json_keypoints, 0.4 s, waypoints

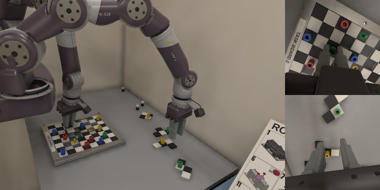R 513 -337 116, 0 1 -100, -99 -17 0, 34. L 209 14 59, -8 26 -96, 96 27 0, 15. Base. Camera 26 -783 533, 54 75 -39, 83 -56 7
{"right": {"points": [512.9, -338.1, 236.0, 539.3, -332.8, 116.0, 486.3, -341.9, 116.0]}, "left": {"points": [218.4, -17.4, 174.4, 226.0, 18.8, 58.9, 192.2, 9.3, 59.0]}, "base": [0.0, 0.0, 0.000]}

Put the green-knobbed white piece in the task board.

{"right": {"points": [512.6, -336.7, 236.6, 539.1, -332.1, 116.6, 486.0, -340.4, 116.6]}, "left": {"points": [218.4, -18.6, 164.3, 218.8, 16.3, 49.0, 199.5, 11.1, 49.1]}, "base": [0.2, 0.1, 0.000]}
